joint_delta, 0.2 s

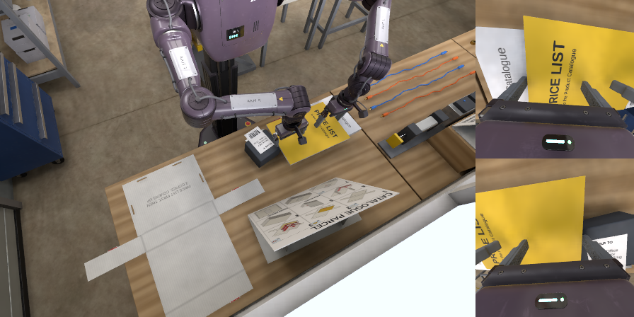R joints 76 11 -91 86 -75 -11 165, 442 66 106, 1 18 -98, -5 -98 -18, 110. L joints 80 62 -96 103 -70 0 128, 449 259 105, -1 -18 -98, -4 -98 18, 110. Torso joints 835. Base. Camera 743 -337 908, -36 19 -91, 46 89 1

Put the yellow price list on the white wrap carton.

R495503508508519500498500 L498501506507511517500500 B500500500
